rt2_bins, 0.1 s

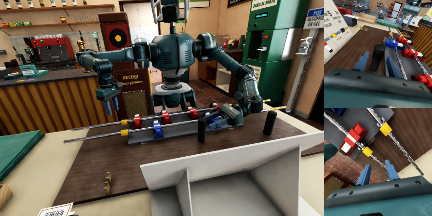R 368 -400 135, 1 -1 -100, 84 -54 1, 41. L 555 9 100, 0 -97 -26, -100 0 0, 50. Base. Camera 1056 -256 438, -90 13 -43, 18 98 -7

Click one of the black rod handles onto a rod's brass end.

0 128 128 128 128 128 128 159 128 121 126 128 128 128 139 128 128 128
